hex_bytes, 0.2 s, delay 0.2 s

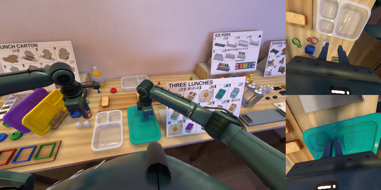R 19 510 350, 4 100 1, 19 0 -98, 10. L -263 404 297, 0 100 1, 17 1 -99, 30. Base. Head 6 45. Camera 580, 0 70 71, 100 0 0

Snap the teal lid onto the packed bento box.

7FF800841800800800FFF800800800800800800BA5800800800800800
